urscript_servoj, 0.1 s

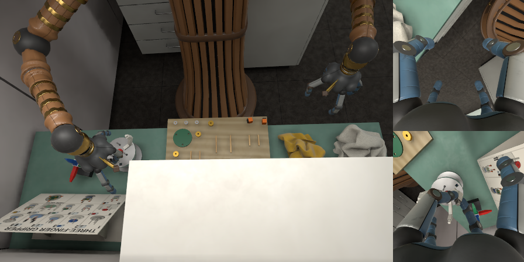R joints 65 66 -89 103 67 -96 114, 645 -382 200, 0 1 -100, 21 -98 -1, 8, tips 0 -15 178, 116 0 177, 0 13 178, -115 0 177. L joints -59 -55 67 130 50 -97 104, 341 499 109, 0 0 -100, -1 -100 0, 150, tips 0 85 179, 85 0 179, 0 -84 179, -84 0 179. Torso joints 498. Base. Camera 861 50 1125, -33 -10 -94, -1 99 -10
servoj([1.1427, 1.1587, -1.5552, 1.7994, 1.1780, -1.6724, 1.9924]) # right
rq_move(244) # right
set_thumb([0.000, -0.015, 0.178]) # right
set_index([0.116, 0.000, 0.177]) # right
set_middle([0.000, 0.013, 0.178]) # right
set_ring([-0.115, 0.000, 0.177]) # right
servoj([-1.0329, -0.9637, 1.1734, 2.2725, 0.8679, -1.6938, 1.8073]) # left
rq_move(60) # left
set_thumb([0.000, 0.085, 0.179]) # left
set_index([0.085, 0.000, 0.179]) # left
set_middle([0.000, -0.084, 0.179]) # left
set_ring([-0.084, 0.000, 0.179]) # left
set_torso([0.498])
set_base([0.000, 0.000, 0.0000])

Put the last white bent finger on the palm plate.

servoj([1.1274, 1.1444, -1.5606, 1.7745, 1.1479, -1.6549, 2.0384]) # right
rq_move(255) # right
set_thumb([0.000, -0.002, 0.170]) # right
set_middle([0.000, -0.006, 0.166]) # right
set_ring([-0.116, 0.000, 0.177]) # right
servoj([-1.0294, -0.9641, 1.1698, 2.2727, 0.8660, -1.6910, 1.8060]) # left
rq_move(59) # left
set_index([0.084, 0.000, 0.179]) # left
set_middle([0.000, -0.085, 0.179]) # left
set_ring([-0.085, 0.000, 0.179]) # left
set_torso([0.499])
set_base([0.000, 0.000, -0.0002])
